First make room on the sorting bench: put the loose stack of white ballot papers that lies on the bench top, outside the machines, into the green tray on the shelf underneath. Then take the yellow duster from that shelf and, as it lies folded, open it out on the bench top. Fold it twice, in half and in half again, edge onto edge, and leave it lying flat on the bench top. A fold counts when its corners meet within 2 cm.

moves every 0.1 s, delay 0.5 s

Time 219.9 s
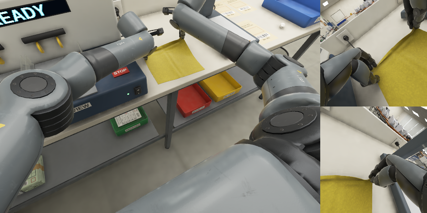C556 R527605420501600503513497599000t514543623i524549624m506545563r486543556e577575323 L482614398513599505522502402026t517474623i525432624m506432624r487459567e450554287 E472556

hold
hold
Lt500496500i500504500m500505500
Lt500495500
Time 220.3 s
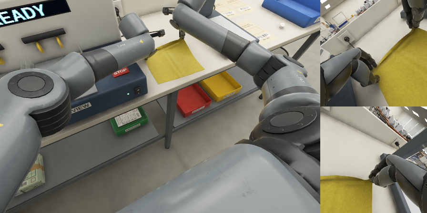C556 R527605420501600503513497599000t514543623i524549624m506545563r486543556e577575323 L482614398510599507521505402025t517474623i525432624m506432625r487459567e449554287 E472556

Li500504500m500505500
Lt499496500i500504500m500505500
Lt499497500i500504500m500505500
Lt499497500i500505500m500505500
Lt500497500i500505500m500505500
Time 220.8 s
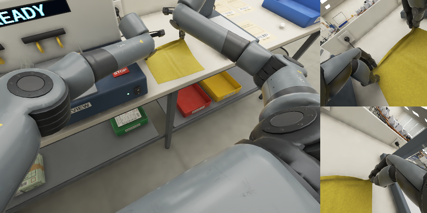C556 R527605420501600503513497599000t514543623i524549624m506545563r486543556e577575323 L482614398510599507521505402022t517472624i525433625m506434625r487459567e449554287 E472556

Lt500497500i500505500m500505500
Lt500497500i500505500m500505500
Lt500496500i500505500m500505500
Lt500496500i499505500m500505500
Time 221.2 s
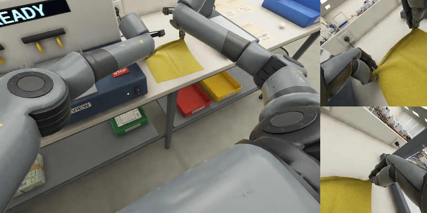C556 R527605420501600503513497599000t514543623i524549624m506545563r486543556e577575323 L482614398510599507521505402011t517467623i525438625m506441625r487459567e449554287 E472556

L501505499500500500500t500495500i499506500m500505500
Lt499495500i499506499m500505500
Lt500496500m500503500
Lt500489497i499507498m500505498r500500499
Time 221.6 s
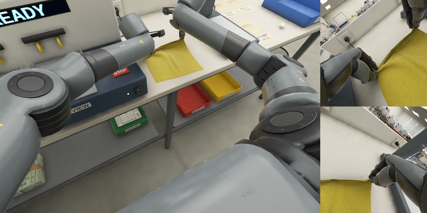C556 R527605420501600503513497599000t514543623i524549624m506545563r486543556e577575323 L482614398510599508521505402003t517464624i524444625m506446625r487459567e449554287 E472556

Lt501481493i499511496m500509495r500500497
Lt502475490i499514494m500512493
L500505499m500512494r500500497
Lr500500497
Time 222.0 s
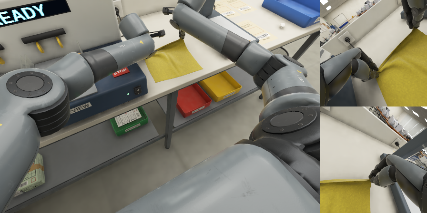C556 R527605420501600503513497599000t514543623i524549624m506545563r486543556e577575323 L482613399510599508521506402000t517463625i524448625m506449626r487459567e448554287 E472556

L500505499r500500497
Lr500500497
Lr500500497
hold
L501502499500499501500r500499497
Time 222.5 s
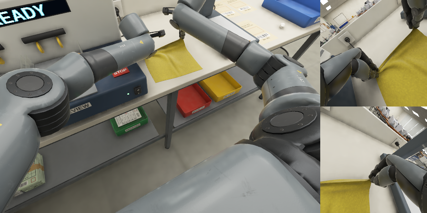C556 R527605420501600503513497599000t514543623i524549624m506545563r486543556e577575323 L482613398510599508521506402000t517463625i524449625m506450625r487459564e448554287 E472556

L501496497500499502500
L501490497501500503500e491487500
L501485497502500503500r500499499e491484501
L502484496502500503500t502481494i499511496m500509496
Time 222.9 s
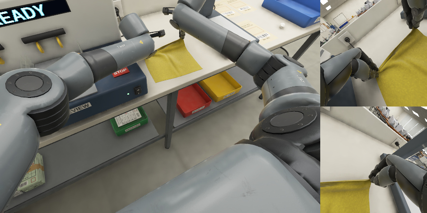C556 R527605420501600503513497599000t514543623i524549624m506545563r486543556e577575323 L482613398510599508521506402000t517463625i524448625m506450625r487459560e448553287 E472556

L501484497501500503500t501486496i499508497m500506497r500499499
L501488498501500502500
Li499508497
Lm500507496
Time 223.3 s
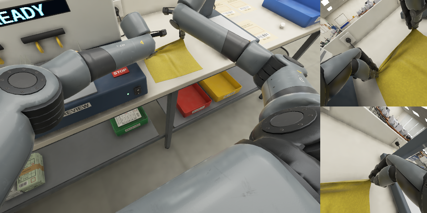C556 R527605420501600503513497599000t514543623i524549624m506545563r486543556e577575323 L482611397507599509522507403000t517463625i524448625m506450625r487458557e446551287 E472556

hold
hold
hold
hold
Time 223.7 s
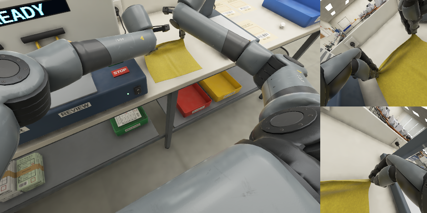C556 R527604420501600503513497599000t514543623i524549624m506545563r486543556e577575323 L483605396503599511522511403000t517463625i524449625m506450626r486457556e444545287 E472556

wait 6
R504491492502493501500 L502492493500499502500
R508483484503486502500 L505486487500498503500
R510481479504483503500 L507484484500498503500
R510485479504482503500 L507488483500499503500
R509490480504482503500e531489477 L506491484500499503500
R509492480504482503500e530486476 L506494485500498502500t501484495i499508497
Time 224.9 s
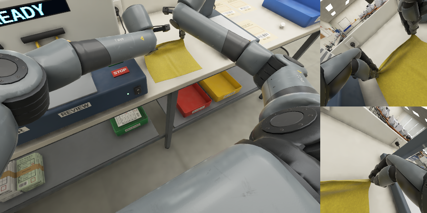C556 R527605420501600503513497599000t514543623i524549624m506545563r486543556e577575323 L483605396503599512522511403000t517463625i524450625m506451625r486457556e443545287 E472556

R509494479504482503500e527488475 L507496484500498502500t501485495i499507497
R509496478504481503500e524492474 L507497483500498503500
R510499479505481503500 L507500483500498504500
R510501480504482503500 L507502484m500506497
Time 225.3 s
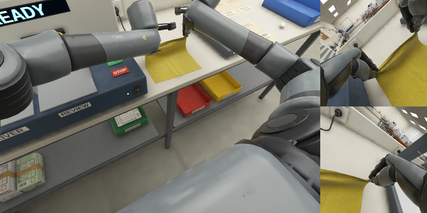C556 R530598413496600508490491599000t513544623i524548624m506545563r486543556e590572315 L485599390498599512523512404000t517463625i524450625m506451625r486457556e439539287 E472556

R510503480504482503500 L507503484500499503500e502491499
R510504479504482503500 L506504484500498504500e503493499
R510507479504482502500 L507506483499498503500e503497500
R510510480504481502500 L507507483499498503500
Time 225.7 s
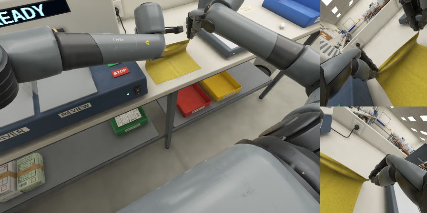C556 R534596404490599513464484592000t513544623i524548624m506545563r486543556e602568304 L488597383494599513526514404000t517464625i524450625m506451625r486457556e437536286 E472556

R510513480504481503500 L506510484500498503500
R510515480504482503500 L507512484500499503500
R509517480504482503500 L507514484500499503500
R508517482504483502500 L506514485500498503500
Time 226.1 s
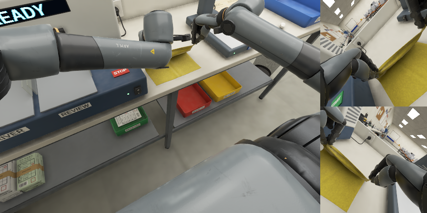C556 R538596395482597516442476578000t513544622i524548624m506545563r486543556e609567294 L491598376489599513527516405000t516464625i524451624m506451625r486457556e437533286 E472556

R506512489502489501500 L503509491
L501503497
hold
hold
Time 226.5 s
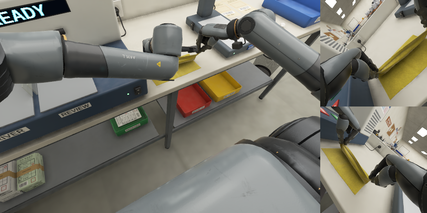C556 R541602386474595517424469557000t512544622i524547624m506545563r486543556e610573286 L494603369485598513529517406000t516464625i524451624m506451625r486457556e438533286 E472556

hold
hold
hold
hold
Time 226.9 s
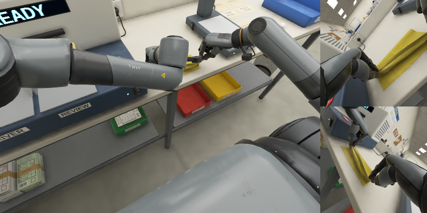C556 R543607381470594516417466543000t512544622i523547624m506545563r486543556e609579282 L495607365482598513530518406000t516464625i524451624m506451625r486457556e440534286 E472556

hold
hold
hold
hold
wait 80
